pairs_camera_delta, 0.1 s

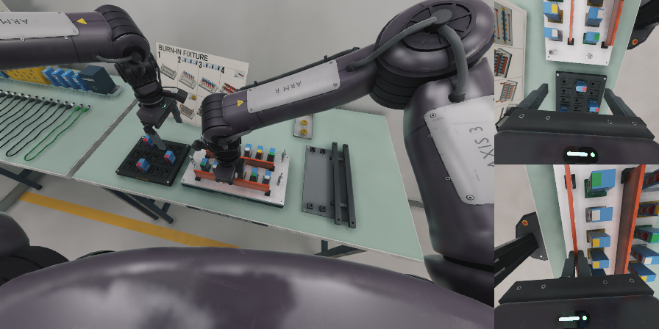R -53 48 581, 0 54 84, 23 -82 52, 5. L -251 -106 574, 1 55 84, -23 82 -53, 110. Base. Camera 603, 0 -54 -84

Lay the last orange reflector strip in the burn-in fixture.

R: position x=+0 y=+2 z=+2 grip=-5 | L: position x=+0 y=+0 z=+0
